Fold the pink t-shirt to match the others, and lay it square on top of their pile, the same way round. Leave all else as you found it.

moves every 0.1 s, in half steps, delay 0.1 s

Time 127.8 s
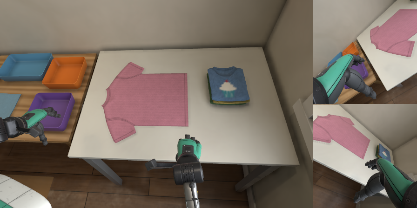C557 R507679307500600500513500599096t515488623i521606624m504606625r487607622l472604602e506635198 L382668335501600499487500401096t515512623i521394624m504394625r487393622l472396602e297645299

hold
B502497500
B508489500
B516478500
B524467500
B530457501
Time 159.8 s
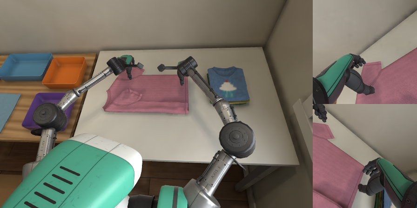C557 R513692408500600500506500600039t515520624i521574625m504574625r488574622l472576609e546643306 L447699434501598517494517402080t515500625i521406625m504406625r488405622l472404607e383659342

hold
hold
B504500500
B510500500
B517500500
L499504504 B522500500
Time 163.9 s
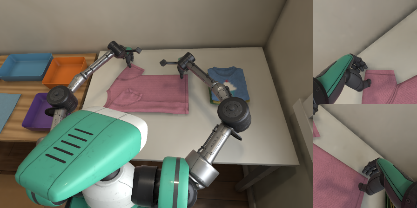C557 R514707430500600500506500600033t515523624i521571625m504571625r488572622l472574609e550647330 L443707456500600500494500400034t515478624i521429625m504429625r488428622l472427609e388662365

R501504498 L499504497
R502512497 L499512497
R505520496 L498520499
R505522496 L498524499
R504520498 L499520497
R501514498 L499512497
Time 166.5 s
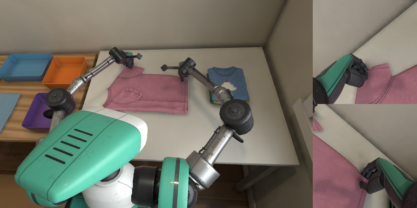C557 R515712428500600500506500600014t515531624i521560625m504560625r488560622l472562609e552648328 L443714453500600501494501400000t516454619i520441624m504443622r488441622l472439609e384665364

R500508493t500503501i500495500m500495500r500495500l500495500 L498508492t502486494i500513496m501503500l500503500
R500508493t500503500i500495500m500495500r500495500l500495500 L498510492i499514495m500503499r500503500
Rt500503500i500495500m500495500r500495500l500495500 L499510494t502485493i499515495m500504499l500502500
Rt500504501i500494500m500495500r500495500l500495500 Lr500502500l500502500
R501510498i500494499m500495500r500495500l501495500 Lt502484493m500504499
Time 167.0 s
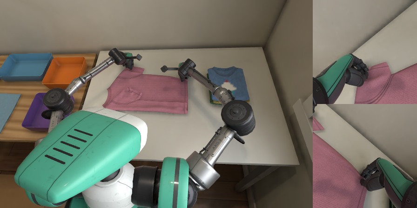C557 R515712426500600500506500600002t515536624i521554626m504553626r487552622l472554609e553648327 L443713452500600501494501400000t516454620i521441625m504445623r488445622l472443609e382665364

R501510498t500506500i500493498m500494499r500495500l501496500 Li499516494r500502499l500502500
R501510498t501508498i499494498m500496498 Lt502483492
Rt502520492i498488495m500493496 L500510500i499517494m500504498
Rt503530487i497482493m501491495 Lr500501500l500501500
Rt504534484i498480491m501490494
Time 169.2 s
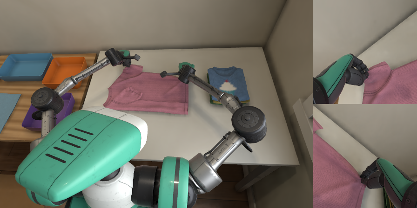C557 R515705422502598519506481598000t513540625i521551626m504552627r487547622l473549609e560646318 L442699443500599513494513401000t516454621i521441626m504447623r488449621l472448609e372659361

R498492484514500500500 L497466460514500500500
R498494484514500500500 L497474460516500498500
R499494487514500500500 L498476463516500498500
R499494487516500498500 L497480465516500498500
R500494488516500498500 L499482466514502500500
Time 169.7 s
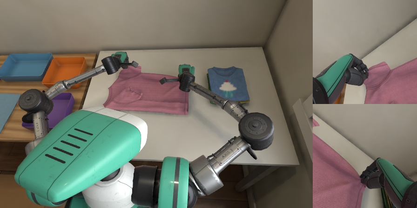C557 R515703419502595532506468595000t513540625i521551626m504552627r487547622l473549609e564648313 L442692434501596527495527404000t516454621i521441626m504447623r488449621l472448609e363657358

R500496488513500499500 L499486466514500500500
R499496490512500500500 L499490468513500499500
R499498490510500499500 L498492470513500499500
R499498490510500499500 L498496475510500499500
R498498492508500498500 L499496480507500500500e490494493
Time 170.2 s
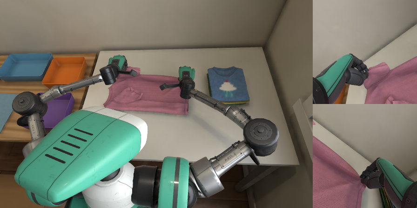C557 R515702416503591542506458591000t513540625i521551626m504552627r487547622l473549609e566650310 L441689427502592538495538408000t516454621i521441626m504447623r488449621l472448609e358658355

L500500488
hold
L500500500500500500500
hold
L500498500
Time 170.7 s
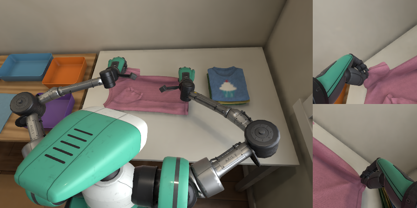C557 R515702416503590543506457590000t513540625i521551626m504552627r487547622l473549609e567651310 L442688425502592540495540408000t516454621i521441626m504447623r488449621l472448609e358657355

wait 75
R499500497503500499500 L499500490503500499500
R499500494504500501500 L498500482506500499500
R498500492507500500500 L496502473507500500500
R499500490507500500500 L497502472507500500500
R499504490508500498500 L499506468509500501500
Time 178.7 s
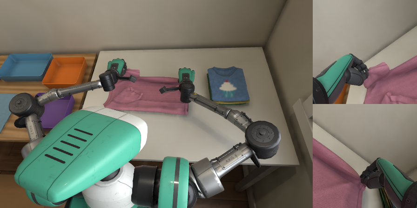C557 R514702415503589546505454589000t513540625i521551626m504552627r487547622l473549609e567652309 L441689422502591542495542410000t516454621i521441626m504447623r488449621l472448609e356657354

R499504490510500499500 L497506467510500499500
R499504490510500499500 L496508466510500499500
R498504489510500499500 L497510465510500499500
R500506488510500499500 L497514465512500500500e493502496
R498508489512500500500 L497518465512500500500
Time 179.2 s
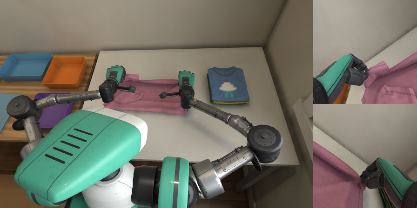C557 R514703413504584554505446584000t513540625i521551626m504552627r487547622l473549609e569655306 L441691414503586551495551414000t516454621i521441626m504448623r488449621l472448609e353660352

R499508490512500500500 L497520465513500499500
R499506490511500498500 L497524467511500498500
R499508490511500498500 L497528472510500499500
R499510490510500499500 L498528475510500499500
R500512493510500499500e500504500 L497528479510500499500
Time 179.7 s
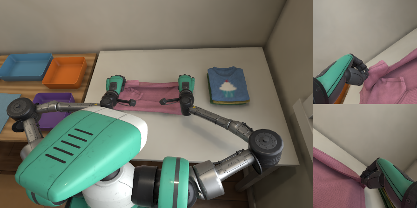C557 R514704411505579562505438578000t513540625i521551626m504552627r487547622l473549609e571659304 L440696406503580559495560420000t516454621i521441626m504448623r488449621l472448609e351664352

R500512493510500499500 L498528482509500501500
R499508494510500499500 L497528486507500500500
R500510493507500500500 L499528487504500501500
R499510494507500500500e503502499 L499524490504500501500
R499508494507500500500e498498503 L499520490504500501500e505506503
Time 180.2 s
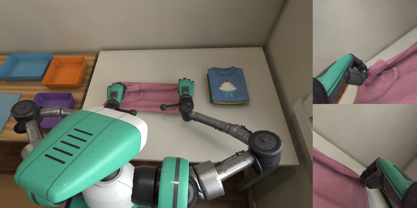C557 R514707409505574567505433574000t513540625i521551626m504552627r487547622l473549609e571660304 L439703402504576564495564424000t516454621i521441626m504448623r488449621l472448609e352667352

L499512494
L500500500
hold
hold
R500500500
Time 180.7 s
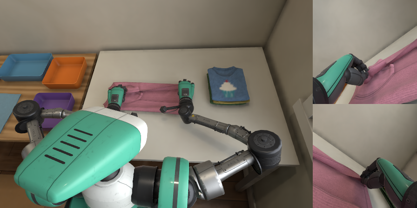C557 R514708409505572569505431572000t513540625i521551626m504552627r487547622l473549609e571660305 L439705401503575566495566425000t516454621i521441626m504448623r488449621l472448609e352668352

hold
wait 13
L499500497
R501500496 L499500494
R499500490 L498500492
R500500486 L498500489
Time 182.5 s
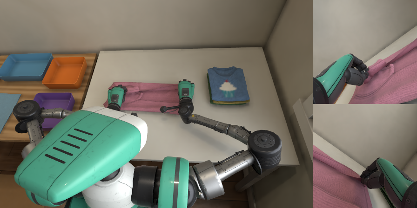C557 R514708408505572569505431572000t513540625i521551626m504552627r487547622l473549609e571660304 L439705401503575566495566425000t516454621i521441626m504448623r488449621l472448609e352668352

R500500486 L497500486
R500500486 L498502484
R499500487 L499502487
hold
hold
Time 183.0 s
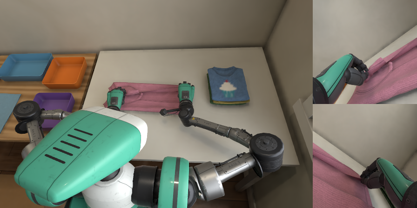C557 R514708405505572569505431572000t513540625i521551626m504552627r487547622l473549609e572661302 L439706398503575566495566425000t516454621i521441626m504448623r488449621l472448609e352669352

hold
R499498497497500501500t505531485i498482492m501489494r500501500 L499498497498500499500t502481491l500499500
R499496497496500499500t504518492i499493497m500499497r499508501l499506501 L499496497496500499500t501493496i500509496m500497500r499493501l499493501
R499496497493500500500t502495499i500513502m500508498r498524503l497519501 L499496497496500499500t499513502i500494499m500485502r499483501l499487501
R499496497493500500500t502480500i499522500m500520500r500523500l499525500 L499496497494500501500t499527503i500486500m500480502r500478501l500480500
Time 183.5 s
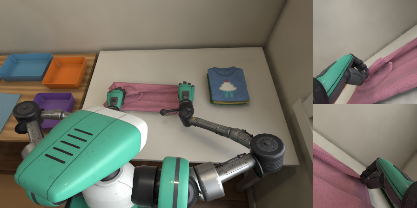C557 R514708405505574567505433574000t513540624i521554626m504555625r486557623l471557610e572660302 L439706397504577564495564424000t516456621i521441625m504442624r487441622l471440610e351668352

R499496494490500501500t502476501i500520500m500517500r501514499l501520499 L501496496493500500500t499528503i500482500m500486501r501487499l501483499
R499494494490500501500t500483500i500514499m500513500r502507498 L501494496492500502500t500516501i500489500m500491500r501491499
R499494494490500501500t500494500i500505499m500507500r501506499l501504499 L501496496492500502500t500505500l501495499
R499496497490500501500m500504500 L501496496492500502500
R499496497490500501500 L501496496491500499500m500499500
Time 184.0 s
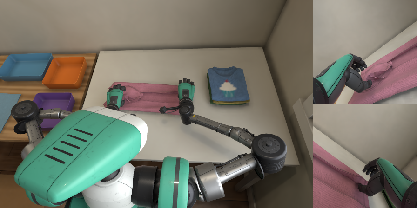C557 R513707403504579561505439579041t515519624i521575626m504574625r488575622l472577609e572659301 L439705396503580559495559420041t515482624i521425625m504426625r488425622l472423609e351667352

R499496497490500501500 L499494494491500499500
R499496494490500501500 L498496496493500500500
R501494496492500502500 L499496497493500500500
R499496497492500502500 L499498497493500500500
R501496498 L499498497494500501500
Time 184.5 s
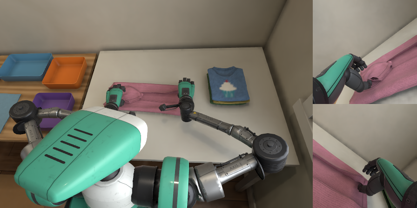C557 R513707402504584555505445584042t515518625i521575625m504575625r488576622l472577609e572657300 L439704395503584554495554416042t515482624i521425625m504425625r488424622l472422609e350666351

R499498497496500499500
hold
hold
hold
R499498504493500500500 L499498497498500499500
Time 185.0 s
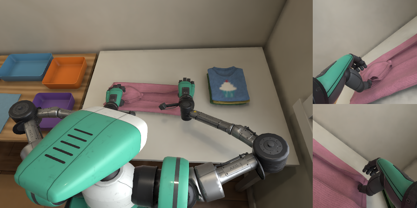C557 R513707402504585552505448585042t515518625i521575625m504575625r488576622l472577609e572656300 L438704395503585552495552415042t515482624i521425625m504425625r488424622l472422609e350666351

R502496508483500501500 L501498496496500499500
R501494510475500502500 L500496493496500499500e500490500
R501494510470500502500 L499496490494500501500
R501494510465500503500 L499496490494500501500
R501494510463498502500 L499496490493500500500
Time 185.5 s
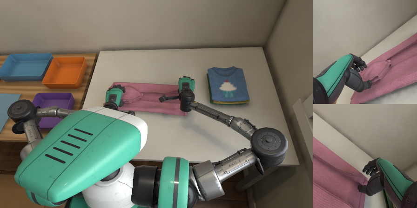C557 R514706403503593536506464593042t515518625i521575625m504575625r488576622l472577609e570651303 L439704393503587549495549413042t515482624i521425625m504425625r488424622l472422609e350665351

R501496510462500504500 L499498490493500500500
R500498507462500504500 L499496490493500500500
R498498506462500504500 L498496492
R498498506462500504500 L499496494496500499500
R498500506463500502500 L501492496496502499500
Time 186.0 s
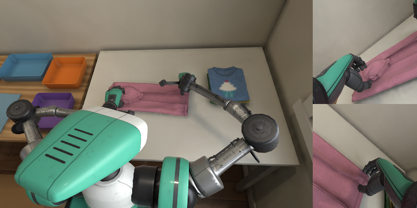C557 R514706404500600499506501600042t515518625i521575625m504575625r488576622l472577609e562641312 L438703391503590544495544410042t515482624i521425625m504425625r488424622l472422609e350664351

R498502506467500503500 L501486498494502501500
R499502504472500503500 L503482499494504501500
R499502502477500502500 L504480501493504500500
R498500496486500500500 L504478501492504502500
R498502492 L506476499492504502500
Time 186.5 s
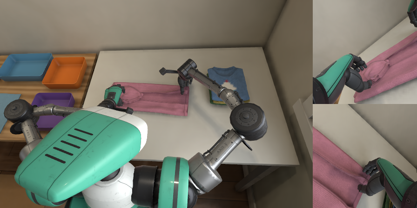C557 R513707405499597477506523597042t515518625i521575625m504575625r488576622l472577609e556640319 L439700391504592539492540408042t515482624i521425625m504425625r488424622l472422609e349662350

R499502487 L507476500490506501500
R499504483500500500500 L508478498490506501500
R498504482497500501500 L507480500490506501500
R499504480 L508484498492508502500e501484498
R499504480 L509484501492508502500
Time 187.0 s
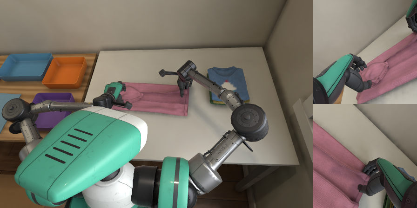C557 R513708400499597475506525597042t515518625i521575625m504575625r488576622l472577609e557639318 L441694390504595531486531406042t515482624i521425625m504425625r488424622l472422609e349659350

R497504479 L512484500492510502500
R497504479 L513484502492512502500
R497506479 L513488502493512503500
R497504479 L514488504493510503500
R499502480 L516488505493510503500
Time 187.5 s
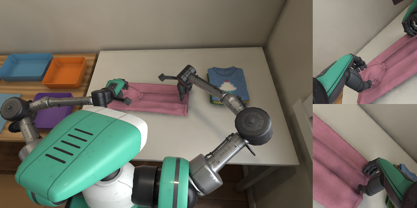C557 R512709395498597475506525597042t515518625i521575625m504575625r488576622l472577609e560640314 L444691391505597524477524406042t515482624i521425625m504425625r488424622l472422609e351657350

R499500480 L516486508491512503500
R499500483 L517488507491512503500
R498500484 L519488508492512502500
R499498487 L519488508493512503500
R502488487503494499500 L520488510493512503500
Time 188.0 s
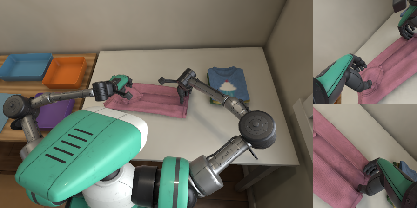C557 R512709391499597475506525597042t515518625i521575625m504575625r488576622l472577609e561640312 L449688392504599516467516407042t515482624i521425625m504425625r488424622l472422609e354655352

R506476487506488499500 L520490510493512503500
R508468484509482501500 L521492511492510502500
R508468484509480501500 L521492511492510502500
R508468484511478502500 L523494513493510503500
R507468486511476502500 L521494511494510501500
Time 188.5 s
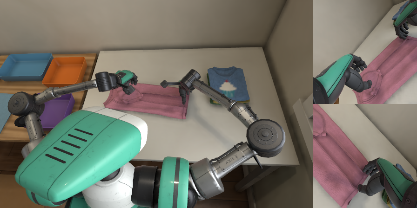C557 R514703388501598482491518598042t515518625i521575625m504575625r488576622l472577609e566641304 L454686395503600509458509410042t515482624i521425625m504425625r488424622l472422609e359655355

R505468484512474503500 L521496511494510501500e519490508
R505470484512474503500 L520496513494510501500e519492508
R505472484512474503500 L520496513495508504500
R506474487512474503500 L518496512494508501500
R502480489509476504500 L518498509494508501500
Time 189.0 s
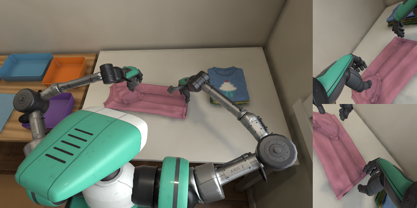C557 R515695385502600493469507595042t515518625i521575625m504575625r488576622l472577609e571646295 L459686398501600503450504413042t515482624i521425625m504425625r488424622l472422609e364653357

R501484491509478504500 L517498511496508502500
R500490493508480503500 L516498508496506502500
R503494495508484503500 L513498509497504501500
R501496498
R500498500502496501500 L503500502500502500500
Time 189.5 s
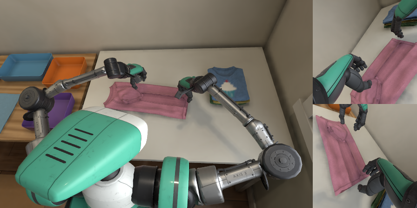C557 R516693383500600500455500589042t515518625i521575625m504575625r488576622l472577609e573650291 L463685400500600500446500416042t515482624i521425625m504425625r488424622l472422609e368653359

hold
R498500499500500500500
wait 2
R501498498 L498498499
R504498498
R508498498
R514498497501502498500
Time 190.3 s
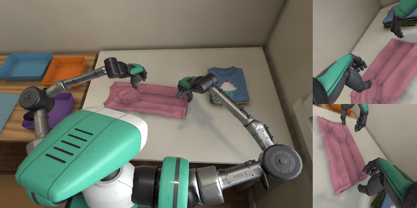C557 R516693383500600500454500589042t515518625i521575625m504575625r488576622l472577609e573650291 L463685400500600500446500416042t515482624i521425625m504425625r488424622l472422609e368654359

R521496497499504497500
R526494493499504497500e503500485
R532494492499504497500e503500481
R535492490e503500478
R538494489498504499500e504502476
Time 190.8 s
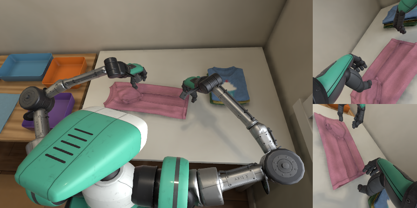C557 R522692382502600500457500590042t515518625i521575625m504575625r488576622l472577609e574651286 L463685400500600500446500416042t515482624i521425625m504425625r488424622l472422609e368654359

R539492487498504499500e504502472
R541492484500504500500e504510472
R543494482e504514472
R540494483499502502500e504514472
R535496482498502503500e504516476
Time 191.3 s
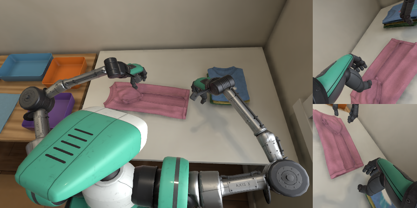C557 R532690379502600500459500591042t515518625i521575625m504575625r488576622l472577609e575653281 L463685400500600500446500416042t515482624i521425625m504425625r488424622l472422609e368654359

R532498480498500503500e504520476
R526500481499498504500e503520478
R521502483500496507500e502526482
R514502485499492509500e503532488
R506502487499490509500e501532496
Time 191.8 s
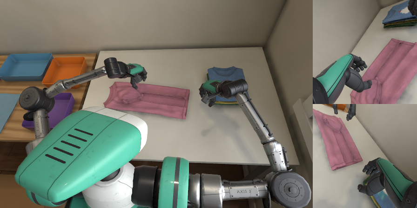C557 R539690375497600500459499591042t515518625i521575625m504575625r488576622l472577609e576659275 L463685400500600500446500416042t515482624i521425625m504425625r488424622l472422609e368654359

R498504489499486509500e503530499
R488504492502484508500e502530504
R482504495502482508500
R475500498502480508500
R469496499503478507500
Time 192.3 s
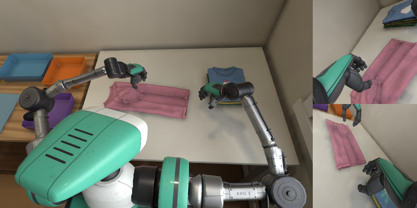C557 R537691372489599499446495584042t515518625i521575625m504575625r488576622l472577609e576662274 L463686401500600500446500416042t515482624i521425625m504425625r488424622l472422609e368654359

R462496499503474507500e500590548
R460496503502474504500e493460522
R458500501502470504500
R458492501503470502500
R456488502504472501500
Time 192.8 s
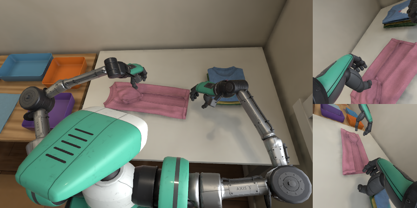C557 R527690373486599498429491570042t515518625i521575625m504575625r488576622l472577609e574650279 L463685401500600500446500416042t515482624i521425625m504425625r488424622l472422609e368654359

R458488501504472498500
R461490501503474495500
R464488500503476495500
R467488500503476495500
R471488497503478495500
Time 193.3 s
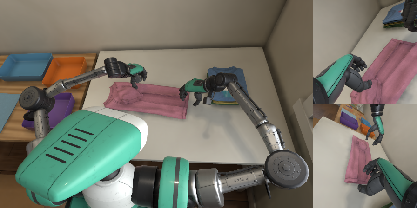C557 R517688373490599498414492551042t515518625i521575625m504575625r488576622l472577609e571641286 L463685400500600500446500416042t515482624i521425625m504425625r488424622l472422609e368654359

R475490498502480494500
R478490497503482492500
R481490497503484492500
R485492497502488494500
R489494498501490496500
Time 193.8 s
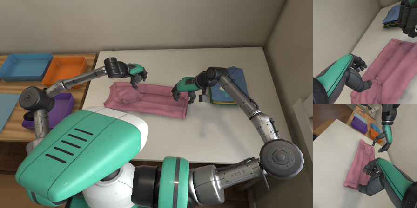C557 R512685372497600499407497536042t515518625i521575625m504575625r488576622l472577609e568636290 L463685400500600500446500416042t515482624i521425625m504425625r488424622l472422609e368654359

R491496499501492496500
R494494498501494496500
R496496499
R498498499501498498500
hold
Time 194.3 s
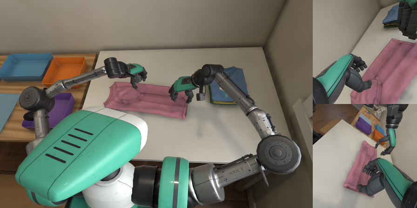C557 R510684372500600499405500531042t515518625i521575625m504575625r488576622l472577609e567635292 L463685400500600500446500416042t515482624i521425625m504425625r488424622l472422609e368654359

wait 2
R498498499
R498500499t500503500i500499500r500496500l500497500 L504500501500502500500t500496500i500504500m500503500r500504500l500504500
R498504499t500508499i500497500m500498500 L512500503500506500500t500494500i500502500m500502500
R500508500500498500500t500503500r500498500 L522500507500512500500t500499500r500501500l500502500
R500510500t500504500r500499500 L525500509500516500500t500497500i500501500m500501500r500501500l500501500
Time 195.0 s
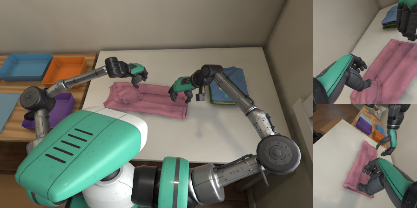C557 R510685372500600500405500530036t515523624i521573625m504574625r488573622l472575609e567635292 L464685401500600500444500417035t515477624i521427625m504427625r488428621l472426609e369654359

R500512500500498500500t500508498i500495499m500497499 L529500510500518500500t500490498i500506499m500503499
R499514497500498500500t500499500i500499500m500498500 L532502509500518500500t500499500i501500500m500501500
R499514497 L537502510500520500500t500503501i500500501
R498514499500498500500 L539504509500520500500i500498501
R500516500500496500500i500501500 L542504508501522498500
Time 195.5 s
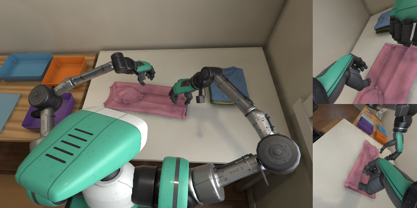C557 R510689372500600500404500528033t515523624i521571625m504572625r488572622l472574609e567636292 L474686404500600500430500429033t515477625i521428626m504428625r488428621l472426609e377656362

R500516500 L545508508501524498500t500501500
R498518499500496500500 L548508507501524498500
R498518499 L549508506500524500500e543504507
R498518499500496500500 L550508504500524500500e544504505
R500518500 L551508502500526500500e546508503
